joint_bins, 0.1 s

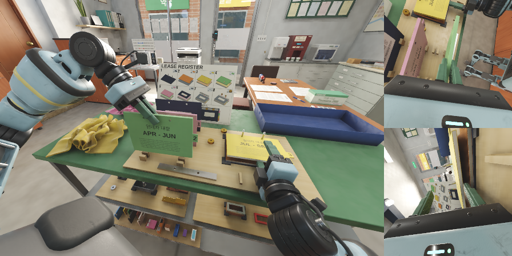R joints 80 20 -61 121 -14 -68 -32, 586 2 76, 93 34 -12, -11 -4 -99, 74. L joints 109 77 -43 115 120 -87 -24, 443 307 184, 19 -58 -79, -93 -37 5, 8. Torso joints 280. Base. Head 32 35. Camera 227 47 377, 70 43 -57, 53 -85 0

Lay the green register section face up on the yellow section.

126 129 127 133 124 128 129 161 135 115 125 114 130 121 139 0 130 128 128 128 128 128
